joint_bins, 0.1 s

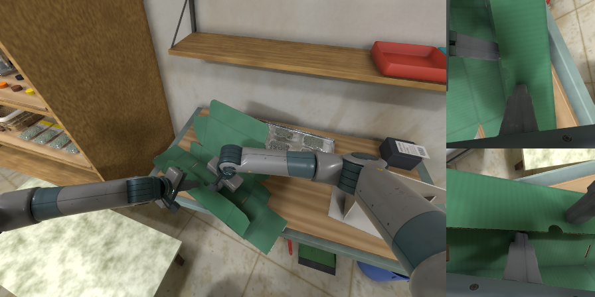R joints 61 19 -88 100 -130 75 -58, 579 19 848, 23 17 -96, 61 74 28, 0. L joints 51 48 -86 121 21 -47 -40, 570 108 885, 54 -46 -70, -53 45 -71, 0. Torso joints 813. Base. Head 0 46. Camera 134 1 1539, 69 0 -72, 0 -100 0

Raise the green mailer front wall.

128 128 128 128 128 128 128 1 128 130 128 131 128 127 128 0 128 128 128 128 128 128
